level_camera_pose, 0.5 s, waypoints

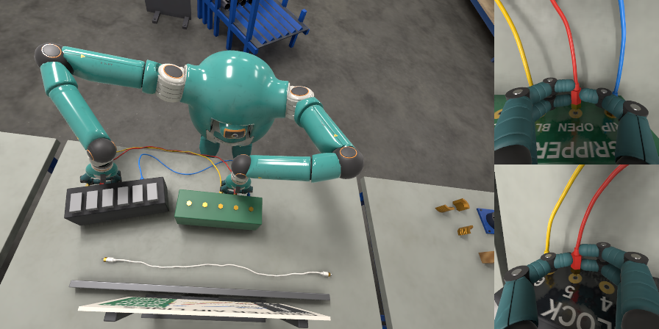R -386 882 327, -31 95 -7, 90 32 30, 7, tips 0 -13 128, 12 10 130, -12 11 130. L 103 881 321, 3 100 1, 100 -3 -7, 6, tips 0 12 128, 12 -10 131, -12 -13 131. Base. Camera 924, 15 88 45, 99 -17 0
R403720332469595493590532530007t500500500i500500500m500500500 L526720330503600501600497493006t500500500i500500500m500500500 B500500500

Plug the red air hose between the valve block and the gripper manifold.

R404721326470595494590531530000t500516489i500485491m500485492 L525720325500600502600500492000t500484490i500514491m500516491
